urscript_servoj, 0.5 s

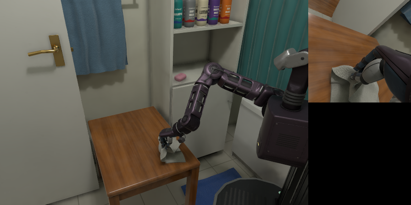R joints 111 5 -125 104 -123 66 -64, 519 57 594, 11 -1 -99, 99 -5 11, 2, tips 15 27 105, 18 42 106, 3 42 106, -10 38 102, -23 40 92. Torso joints 298. Camera 239 829 1299, 34 -80 -49, -92 -38 -2
servoj([1.9383, 0.0811, -2.1800, 1.8141, -2.1504, 1.1443, -1.1184])
rq_move(247)
set_thumb([0.015, 0.027, 0.105])
set_index([0.018, 0.042, 0.106])
set_middle([0.003, 0.042, 0.106])
set_ring([-0.010, 0.038, 0.102])
set_little([-0.023, 0.040, 0.092])
set_torso([0.298])

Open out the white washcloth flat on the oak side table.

servoj([1.7841, 0.1476, -2.0803, 1.6425, -2.2940, 0.8850, -1.5445])
rq_move(255)
set_thumb([0.014, 0.044, 0.100])
set_index([0.016, 0.034, 0.102])
set_middle([0.004, 0.038, 0.104])
